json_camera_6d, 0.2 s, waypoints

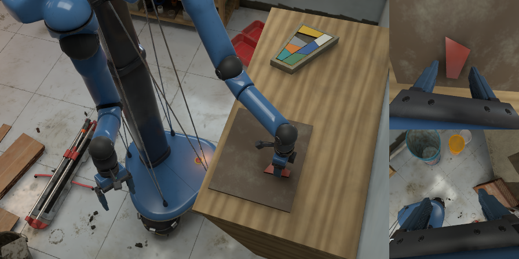R -257 231 1450, 13 78 61, -78 46 -42, 94. L 326 140 1624, 8 55 83, 43 -77 46, 62. Base. Camera 1511, -8 -55 -83
{"right": {"position": [-0.257, 0.231, 1.450], "rotation": [0.609, 0.421, -0.672, -0.782, 0.460, -0.421], "gripper": 0.094}, "left": {"position": [0.326, 0.140, 1.624], "rotation": [-0.898, -0.322, 0.300, 0.432, -0.774, 0.464], "gripper": 0.062}, "base": [0.000, 0.000, 0.000]}

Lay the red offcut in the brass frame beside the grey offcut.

{"right": {"position": [-0.257, 0.231, 1.450], "rotation": [0.609, 0.421, -0.672, -0.782, 0.460, -0.421], "gripper": 0.094}, "left": {"position": [0.326, 0.140, 1.624], "rotation": [-0.897, -0.322, 0.302, 0.433, -0.772, 0.465], "gripper": 0.062}, "base": [0.000, 0.000, 0.000]}
